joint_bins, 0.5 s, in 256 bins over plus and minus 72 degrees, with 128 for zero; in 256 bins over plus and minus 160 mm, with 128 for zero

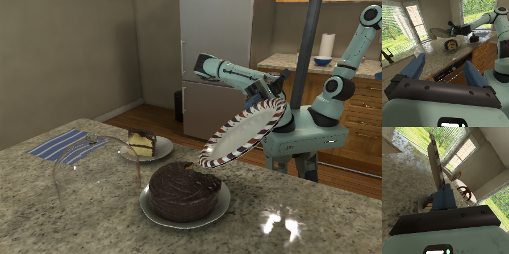R joints 107 47 118 138 31 -82 44, 365 -461 258, 72 -70 -5, -40 -47 79, 4. L joints 8 -11 -11 128 65 84 31, 272 118 287, 20 -98 -7, -90 -16 -40, 94. Torso joints 339. Camera 1025 -790 532, -88 21 -42, 24 97 -2

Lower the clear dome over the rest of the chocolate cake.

70 111 64 126 126 108 121 1 128 128 128 129 128 128 128 255 129
